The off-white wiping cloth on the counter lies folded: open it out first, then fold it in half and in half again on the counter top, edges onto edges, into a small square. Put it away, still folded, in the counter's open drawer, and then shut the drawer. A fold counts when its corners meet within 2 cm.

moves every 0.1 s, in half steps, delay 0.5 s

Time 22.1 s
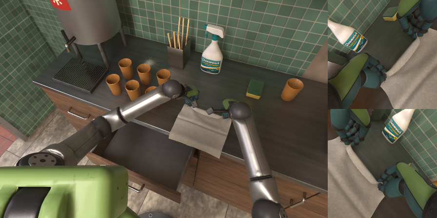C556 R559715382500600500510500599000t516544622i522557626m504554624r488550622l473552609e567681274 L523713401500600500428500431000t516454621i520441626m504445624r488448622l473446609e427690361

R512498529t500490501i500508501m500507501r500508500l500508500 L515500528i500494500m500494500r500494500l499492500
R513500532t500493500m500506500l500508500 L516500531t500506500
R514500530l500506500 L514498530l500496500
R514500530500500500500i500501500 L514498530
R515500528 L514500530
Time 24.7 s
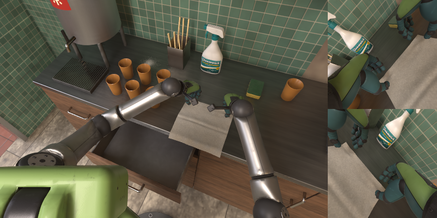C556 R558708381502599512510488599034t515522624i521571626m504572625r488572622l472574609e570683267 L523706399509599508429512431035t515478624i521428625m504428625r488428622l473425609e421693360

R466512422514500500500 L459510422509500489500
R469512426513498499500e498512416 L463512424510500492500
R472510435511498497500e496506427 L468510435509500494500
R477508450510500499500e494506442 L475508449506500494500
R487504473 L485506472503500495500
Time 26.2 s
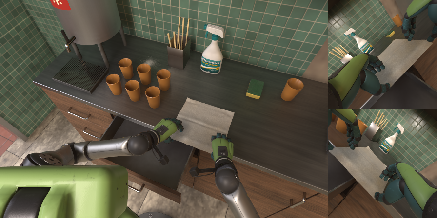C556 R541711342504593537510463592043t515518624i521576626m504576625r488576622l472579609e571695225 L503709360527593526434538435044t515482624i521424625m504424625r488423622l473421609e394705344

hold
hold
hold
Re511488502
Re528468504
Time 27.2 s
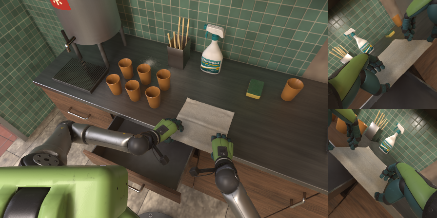C556 R541711342504593537510463592043t515518624i521576626m504576625r488576622l472579609e574691225 L503709360527593526434538435044t515482624i521424625m504424625r488423622l473421609e393691358

hold
hold
R497504493510500499500t500499500i500501500m500501500r500501500l500501500 L497506498506502494500t500502500i500499500m500499500r500498500l500499500
R491510487522500499500t500498500i500502500m500502500r500502500l500502500 L492512495513502487500t500503500i500497500m500498500r500497500l500498500
R489518484528500496500t500496500i500504500m500503500r500504500l501503500 L489518491519502481500t500503500i500497500m500497500r500497500l500497500
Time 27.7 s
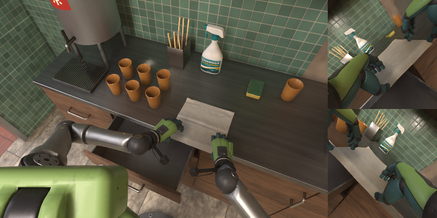C556 R541711342504593537510463592043t515518624i521576626m504576625r488576622l472579609e582680228 L503709360527593526434538435044t515482624i521424625m504424625r488423622l473421609e393691358

R491524485534502495500t500498500i500502500m500502500r500502500 L490524489521502478500e461514468
R493532489535502496500t500497500i500503500m500502500r500503500l500503500 L491532492523500474500t500502500i500498500m500497500r500498500l500498500e461516464
R495540492535500496500m500502500l500502500 L494540494523500474500t500502500i500498500r500498500l500498500
R501542498531502496500t500498500i500502500r500502500 L497542501521502478500i500498500
R506540506527502495500 L502538508520502480500
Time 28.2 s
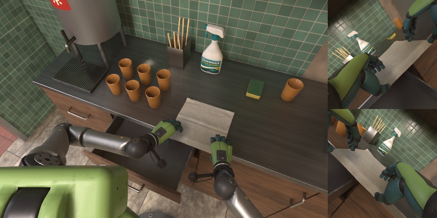C556 R539713340505587549509451586047t515516624i521578626m504578625r487578622l472581609e579684221 L502711359535587534437549440048t515485624i521422625m504422625r488421622l473419609e388693354

R513528517515500498500 L509524520
R516514527 L514512530505500496500
R516502531e508504529 L515502533
R510500525t500502500i500497500m500497500r500497500l500498500e510500525 L511500524t501498500i500503500m500503500r500502500l500503500
R507498511t501506500m500499500l500497500e506500513 L505498510t501494500m500501500
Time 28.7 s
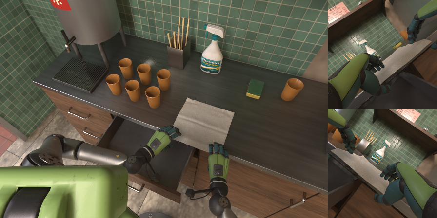C556 R539722340508568573508427568053t515513624i521581626m504581625r487581622l473584609e560701207 L502720359553569549449572453053t514487624i521419625m504419625r488419622l472416609e380698345

R502496501t500503500i500498500m500498500r500498500l500499500e503498502 L499496502t500497500i500502500m500502500l500502500
R500494496t500501500i500499500r500496500l500496500e504496498 L497494498t500499500i500501500r500504500l500503500
R499496494t500506499i500496499m500497499r500494500l500494500e503496495 L497494498t500494500i500504500m500503500r500507500l500506500
R500496496t500501500i500497500m500498500r500498500l500499500e503496495 L497494498t500499500i500502500m500502500r500502500l500502500
R499494494t500504500i500495500m500495500r500495500l500496500e502496497 L497494498t500496500i500505500m500505500r500505500l500505500
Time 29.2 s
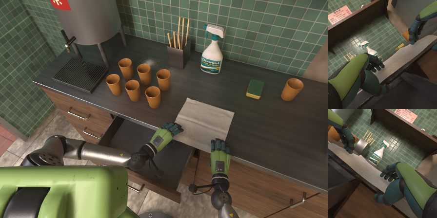C556 R542724346508567574508426566049t515515624i521579626m504579625r487579622l473582609e558704212 L505722365554567550451574455049t515485624i521421625m504421625r488420622l472419609e382698346

R500494496t500503500i500496500r500495500l500496500e504496498 L497496498t500496500i500505500m500505500r500505500l500505500
R500496496t500503500i500495500m500493500l500493500e504496498 L498496496t500496500i500505500m500507500l500505500
R500496496t500503500i500495500r500495500e502496497 L498496496t500496500i500505500r500505500l500505500
R499494494t500505500i500495500m500493500r500494500l500495500e502496497 L495494497t500496500i500505500m500505500r500505500l500505500
R499494494t500508500i500495500r500494500l500495500e502496497 L495494497t500496500i500505500m500505500r500505500l500505500
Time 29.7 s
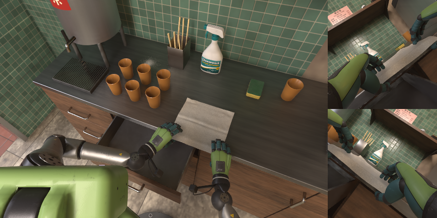C556 R542722345508567574508426566041t515519624i521575625m504576625r487575622l472578609e559703211 L504720365554567551451574455042t515481624i521424625m504424625r488425622l472423609e381697346

R498496496t500505500i500495500m500495500r500494500l500495500e504496498 L498496496t500494500i500505500m500505500r500505500l500505500
R499496497t500505500i500495500m500495500r500496500l500494500 L498496496i500505500m500505500r500505500l500505500
R500494496i500495500m500495500r500494500l500494500 L497494498t500496500i500505500m500505500r500505500l500505500
R499494494t500503500i500495500m500495500r500495500l500494500 L497494498t500496500i500506500m500505500r500505500l500505500
R499494494t500503500i500495500m500495500r500494500l500494500 L495494497t500496500i500506500m500505500r500505500l500505500
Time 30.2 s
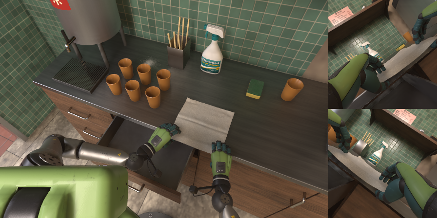C556 R542721343508567574508426566026t515526624i521567625m504567625r487565622l472569609e560701210 L503719364554567551451574455027t515475624i521433625m504432625r488434622l472432609e380697346

R499496494t500503500i500494500m500495500r500494500l500494500 L495496497t500495500i500506500m500505500r500505500l500505500
R499496497t500504500i500494500m500495500r500494500l500494500 L497496498t500495500i500506500m500505500r500505500l501506500
R501496498t500504500i500494500m500495500r500494500l500494500 L501496498t499495500i500506500m500505500r500505500l501506500
R500496500t500504500i500494500m500495500r500494499l501494500 L500496500t499495500i500506500m500505500r500505500l500506500
R500496500t499504500i500494499m500495500r500495499l501494500 L500494500t500495500i500506499m500505500r500505500l500505500
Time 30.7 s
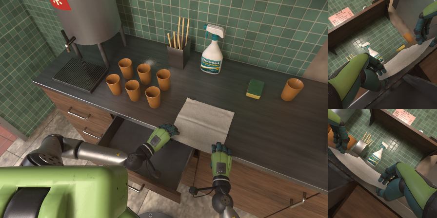C556 R542719342508567574508426566014t515531624i521560626m504560625r487557622l472560610e561700209 L502717363554567551451574455013t515468624i521441626m504440625r488441622l472439609e379696346

R500494500t499504500i500493498m500495500 L502494501499500502500t500495500i500506499m500505500r500505500l500505500
R501488506494500501500t500504500m500495500 L502490504495500504500t500493500m500505500r500504500
R502482508487500501500t500505500m500496500 L503484507490500508500t500492499m500505499
R504476509480500502500t500506500 L505478510487500513500t501490497i499505498m500503498
R504476509477500502500t500507499 L506474509485500516500t502481493i499510496m500505497
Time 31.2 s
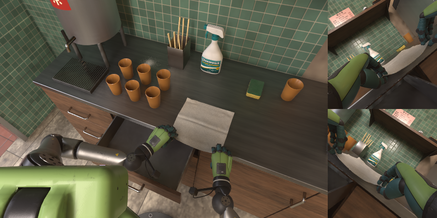C556 R542718342508567574508426566000t515536624i521551626m504552625r487548621l472551610e562700209 L501716363554567551451574455000t515462625i521448626m504447625r488449622l472448609e379696346

R504476509480500502500t501509497m500497498 L506476509486500515500t503474489i498514494m501507496
R503482507485500502500t502517494i499492497m501494497 L503480507490500512500t504473489i498514494e518480528
R501490503490500501500t503524490i498487495m501492496 L502488504495500508500t504474489
Rt503525490
Rt503524490
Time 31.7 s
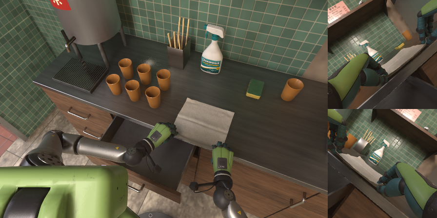C556 R542713343508576565509435575000t514538626i522550625m504549626r487547621l473549610e573691216 L502712364547576544444565448000t514461626i521451625m504450626r488453622l472451609e382693351

Ri499487495
hold
Rt503525490
hold
hold
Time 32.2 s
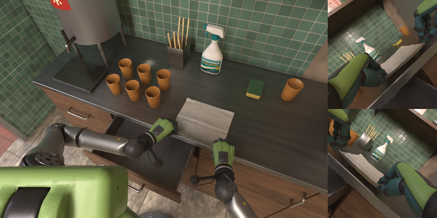C556 R543711344507581559509441580000t514539625i521549625m504547626r487547621l473549610e577686220 L503709365543581540440558445000t512461625i520452625m505450626r488453622l472451609e384690355

hold
hold
hold
hold
hold
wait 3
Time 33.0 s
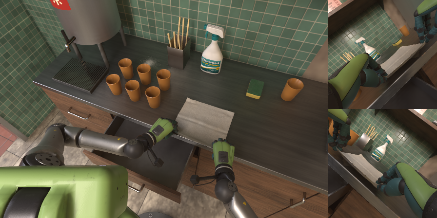C556 R543711344507581559509441580000t516540625i525549625m504547626r487547621l473549610e577686220 L503709365543581540440558445000t512461625i520453625m505450626r488453622l472451609e384690355

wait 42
R507488511490500501500 L506490513493500507500
R515476526479500503500 L512478529486500515500
R522468540471500505500 L520468543480500520500
R524464548466498505500e537434584 L525464551477500526500
R528466558465498504500e528434591 L531468560477500526500
R532472562466500502500e517440593 L534472566477500526500
R533482568466500502500 L536482567477500526500
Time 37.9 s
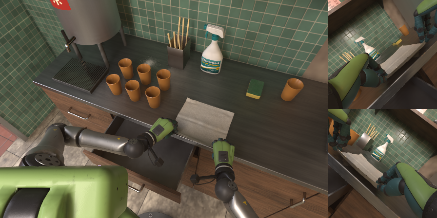C556 R544709346507583555510445583000t516540625i526549625m504547626r487547621l473549610e580683225 L504708367540584537438554443000t511461625i520453624m505449626r488453622l472451609e387688358

R533494568465500504500 L536494567477500526500
R533508568464500505500 L535510569477500526500
R531520567466500505500 L534522566478500524500
R527530559478500501500 L530530557485500516500e551482509
R523536550491500499500 L526536549
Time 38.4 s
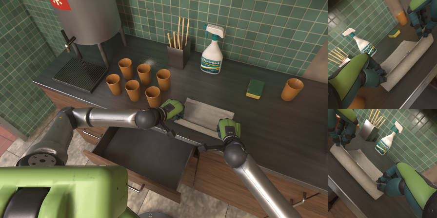C556 R551702359503596527511473596000t516541625i526549625m504547626r487547621l473549610e586667249 L511700381519597518429526434000t511461625i520453624m505449626r488453622l472451609e402677370

R517534537 L519534538
R512530529 L515530528500500500500
R508520517 L508518517
hold
hold
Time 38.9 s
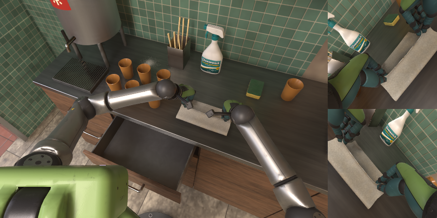C556 R558707376500600501511499599000t516541625i526549625m504547626r487547621l473549610e580662270 L519705397500600500427500432000t511461625i520453624m505449626r488453622l472451609e418672374

hold
hold
hold
hold
hold
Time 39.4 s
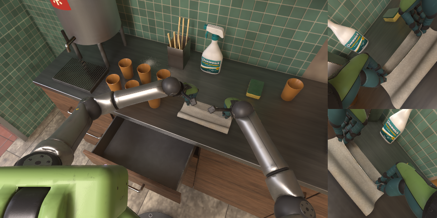C556 R561712381500600500511500599000t516541625i526549625m504547626r487547621l473549610e577664273 L522710402500600499427499432000t511461625i520453624m505449626r488453622l472451609e420673373

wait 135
R504506509 L505508508
R508514517 L507514516
R509516520 L507516519
R508514517t502523490i494488495 L507514516t505475490
R505508515t501516494i495492497m501498498r500503501l499504500 L508508510t504482493i500507497m499504497r500497500l499496500
R501504513t500509497i496496498m500501498l499505500 L509502508t503491497i500501499m499502498r500496500l499495500
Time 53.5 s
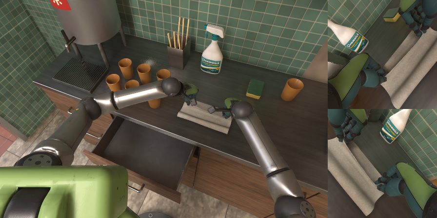C556 R561712381500600501512499599000t516541625i526549625m504547626r487547621l473549610e577664274 L522710402500600500427500432000t512460625i520452625m505449626r488453622l472451609e420673373

R503500511t500496500i499507500m500510500r500511501l500510500 L510498511t503504499i501490501m499493499r500493500l499490500
R505498515t501501500i498504501m500504500r500504500l500503500 L510500514t503500500i500497500m500499499r500496500l500496500
R508498524t502495500i498508499m500508500r500507500l501505500 L515500521t503507500i500492499m500493499r500492500l500494500
R512500534t501490500i499512499m500510500r500508499l500509500 L517500530t501511500i500490499m500490500r500493499l501490500
R517502537t500487500i500514500m500512500r500511500 L518500535t500512500i500488500m500489500r500487500
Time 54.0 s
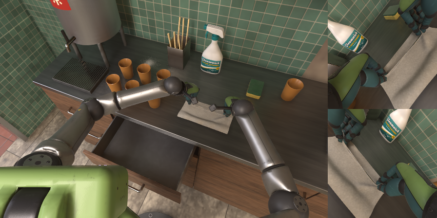C556 R563716386500600500512500599000t514541625i523550626m504549626r487549622l472551609e574665278 L525714406500600500427499432000t513459625i521450625m504448626r488451622l472449609e423674372

R516500534i501509500r500509500l501506500 L516500534i500492501r500491500l501492500
R516500531500500500500t500495500l500506500 L517500532l500495500
R514498530 L517500530r500498500
R509488520r500501500 L512488519
R504476505 L501476506
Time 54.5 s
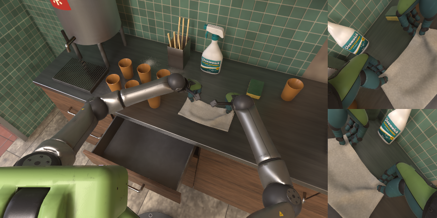C556 R565715392500600501512499599011t515534625i520561625m504560625r487559621l473561610e570664284 L528714412500600499427499432013t516467624i521439625m504439625r488441621l472438609e429672372

R499470494e513482494 L496472495
R496474491 L496474491
R495484492 L497482493
hold
hold
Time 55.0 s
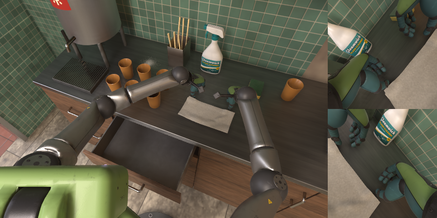C556 R569714399500600500511500599024t515527625i521567625m504566625r487566622l472569610e565661290 L532712419500600499427499432024t515473624i521434626m504434625r488433622l472431609e434669372

hold
R499496478t500499500i500501500m500502500r500502500l500502500 L505500489500492500500t500501500i500499500m500498500r500499500l500499500
R497494453t500498500i500502500r500503500 L508502476500480500500t500502500i500498500m500497500r500498500l500498500e506500499
R498492432t500496500i500503500m500504500r500504500l500504500 L511502464502472501500t500503500i500497500m500496500r500497500l500497500
R495492421t500498500m500502500r500502500l500502500 L512502463502468501500m500498500
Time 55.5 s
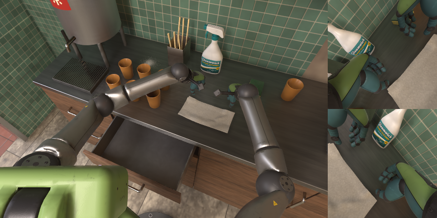C556 R568709398500600501512499599024t515527625i521567625m504566625r487567622l472569610e568659289 L531707418500600500427500432024t515473624i521434626m504434625r488433622l472431609e433668373

R496490417t500495500i500504500m500504500r500504500l500504500 L514502459500468500500t500504500i500496500m500497500r500496500l500496500
R496492417t500498500i500502500m500502500r500501500l500502500 L514502459500466500500t500502500i500498500r500498500l500498500
R496492417503500499500t500495500i500505500m500504500r500504500l500505500e538498420 L513502461499466502500t500504500i500496500m500496500r500496500l500496500
R499492415507502500500t500498500i500502500m500502500r500501500l500502500 L513504461499466502500t500502500i500498500m500498500r500498500l500498500
R499496415514502500500t500496500i500504500m500504500r500504500l500503500 L514502459502466501500t500505500i500496500m500496500r500496500l501496500
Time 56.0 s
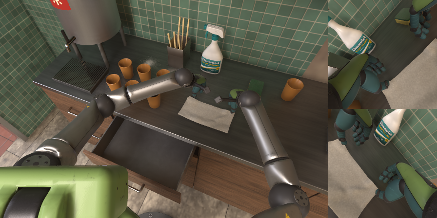C556 R567707382500600501512499599030t515524625i521570625m504570626r487570622l472572610e577661276 L534708410500600500444500417030t515476624i521431626m504430625r488430622l472428609e435669372

R498498413520504498500t500498500i500501500m500502500r500502500 L514502459502466501500t500502500i500498500m500498500r500498500l501498500
R496498412521504497500t500497500i500503500m500503500r500503500l500503500 L514502459499466502500t500505500i500495500m500495500r500495500l500496500
R498498413522504495500 L512504463499468502500t500502500i500498500m500498500r500498500l500498500
R499500415524504496500t500498500m500502500r500502500l500502499 L510508469500472500500t500504500i500496500m500496500r500496500l500496500
R498500413523504498500t500498500i500502500r500502500l500502499 L509512475500478500500
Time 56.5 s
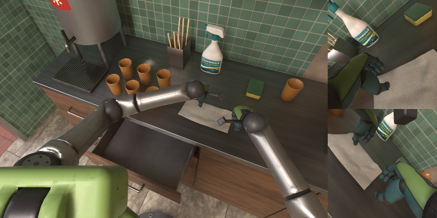C556 R566705362501600507513492599039t515520625i521574625m504574626r487574622l472577610e587662252 L537708400500600500470500404038t515480624i521427626m504427625r488426622l472424609e444672368

R497500415523504498500t500498500m500502500r500502500 L505520484499488502500e516502489
R497500418521504497500t500498500r500502500l500502500 L502524494
R498498428518504497500i500501500 L498522499
R497500444515504498500 L500520500
R499500468 L500512500
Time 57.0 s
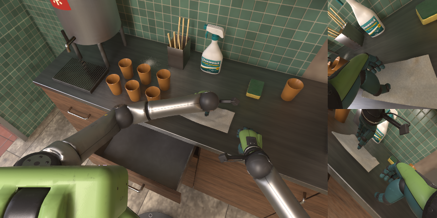C556 R566705338506596529516471594045t515517625i521577625m504577626r487577622l472580609e589663221 L540710391500600500498500400048t515485624i521422626m504421625r488421622l473419610e454675362

L500504500
hold
R500502500500500500500
Lm501500500
hold
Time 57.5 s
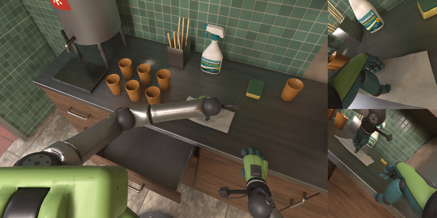C556 R565704322509590543519456588049t515515625i522579625m504579626r487579622l472582609e586658200 L540715390500600500500500400049t515485624i521421626m504421625r488420622l473418610e454676361

R502500501
Li500500499
hold
L502504501
Li500499500
L501504498500508500500
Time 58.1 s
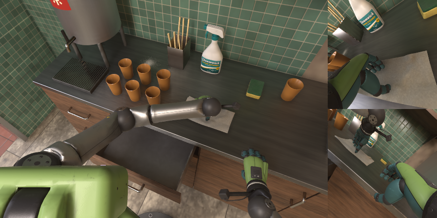C556 R565704322509590543519456588049t515515625i522579625m504579626r487579622l472582609e586658200 L540715390500600500500500400050t515485624i521421625m504421625r488420622l473418610e454676361

L501504498500518500500i500499501
L501504498500526500500m499499501
L504504498498530499500
L503506495498534499500
L503506492497534501500
L500506493497534501500
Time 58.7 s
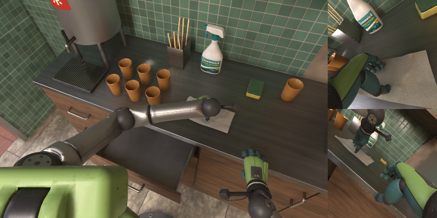C556 R565704322509590543519456588049t515515625i522579625m504579626r487579622l472582609e586658200 L540715390499600500493500400050t515485624i521420625m504421625r488420622l473418610e453676361

L501506491498536499500i500501500m501499501
L499506490498536499500
L499506490497534501500
L499506490497534501500i500501500
L497506489497534501500
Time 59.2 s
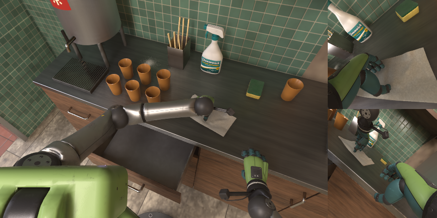C556 R565704322509590543519456588049t515515625i522579625m504579626r487579622l472582609e586658200 L541715389499600500464500407050t515485624i521420626m503421625r488420622l473418610e446677365

L496506488497534501500i500501500
L497506486498534499500
L497506486498536499500m501500500
L495506485499536502500
L495506485499534502500
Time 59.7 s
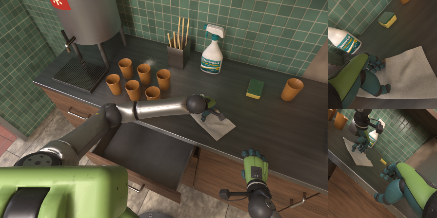C556 R565704322509590543519456588049t515515625i522579625m504579626r487579622l472582609e586658200 L541715387500600500436500423050t515485624i521420626m504420626r488420622l473418610e439677367

L493506484497534501500
L493506484497534501500i501501500m499500500
L492506483497534501500
L493506481499536502500
L491506480499536502500
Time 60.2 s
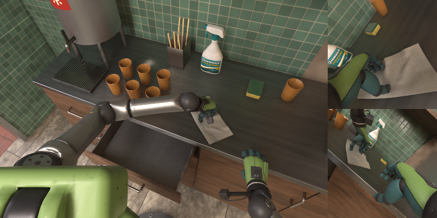C556 R565704322509590543519456588049t515515625i522579625m504579626r487579622l472582609e586658200 L540715384500600501415500447050t515485624i521421626m505421625r488420622l473418610e434676369

L491506480499534502500
L491506480497532501500
L492506483497528501500
L491506487499522502500
L494506491499514502500m501499500
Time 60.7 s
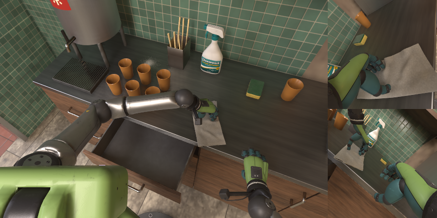C556 R565704322509590543519456588049t515515625i522579625m504579626r487579622l472582609e586658200 L538715379500600501402500480050t515485624i521421625m504421625r488420622l473418610e430675371

L498506496
Li500501499
Lm500499501
L498504499i499500500
L498490499t500501500
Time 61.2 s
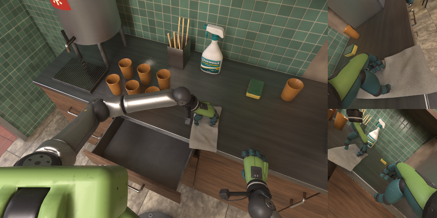C556 R565704322509590543519456588049t515515625i522579625m504579626r487579622l472582609e586658200 L536715376500600500400500499050t515485624i521421625m504421625r488420622l473418610e428674371

L499478497500498500500
L496472491502492497500
L492478486505484496500m500501499
L490486482506476494500
L488494478505472492500
L487498475506470490500
